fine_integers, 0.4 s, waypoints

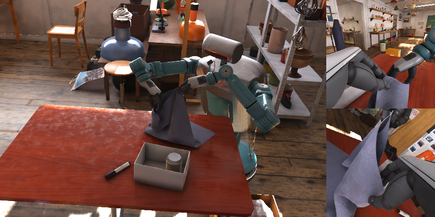R 686 -33 905, 1 17 -98, 7 98 17, 36, tips 15 21 124, 21 72 125, 4 72 125. L 608 53 1012, 25 -69 -69, -96 -8 -26, 0, tips 14 -36 126, 20 -51 126, 5 -51 125. Camera 1559 921 1684, -59 -61 -52, -74 67 5
68599,-3346,90488,1164,31230,2728,3581,1519,2131,12428,2113,7235,12547,406,7190,12499,60811,5302,101219,18263,-18709,10273,0,1384,-3606,12615,1974,-5067,12565,452,-5106,12529

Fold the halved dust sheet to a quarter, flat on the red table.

68619,-3354,88094,1056,31235,2734,3544,1527,2148,12501,2110,7270,12545,404,7144,12501,60808,5294,101241,18261,-18709,10279,0,1701,-5800,11903,2004,-3980,12154,475,-4649,12319
